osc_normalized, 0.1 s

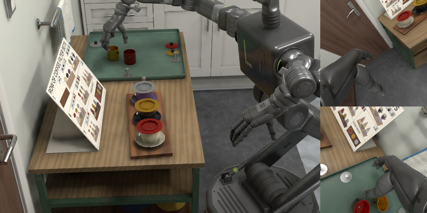R 504 -525 144, -8 3 -100, 96 25 -7, 79, tips 15 0 124, 23 94 125, 6 94 125, -10 40 66, -21 39 59. L 353 418 243, 0 0 -100, -94 34 0, 96, tips 15 12 123, 21 -106 124, 4 -106 125, -13 -107 122, -28 -104 102. Base. Camera 980 1368 1099, -28 -78 -56, -94 35 -2

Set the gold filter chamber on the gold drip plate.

[-0.015, -0.133, -0.031, -0.004, -0.021, 0.008, -0.65, 0.000, 0.000, 0.000, 0.000, 0.000, 0.000, 0.000, 0.000, 0.000, 0.000, 0.000, 0.000, 0.000, 0.000, 0.000, 0.000, 0.000, 0.000, 0.000, 0.000, 0.000, -1.00, 0.000, 0.000, 0.000, 0.000, 0.000, 0.000, 0.000, 0.000, 0.000, 0.000, 0.000, 0.000, 0.000, 0.000, 0.000, 0.000, 0.000, 0.000]
